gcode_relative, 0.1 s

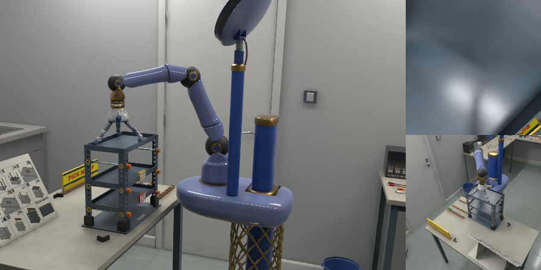R 419 264 331, -4 0 -100, 100 3 -4, 142, tips 0 -97 133, 96 55 129, -95 55 130. Base. Camera -496 1843 738, 32 -93 -20, -94 -33 3

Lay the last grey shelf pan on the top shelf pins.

G91 G1 X0.2 Y0.2 Z-7.7
M100 (index) 0.0 -0.1 -1.0
M100 (middle) 0.0 0.9 -1.0
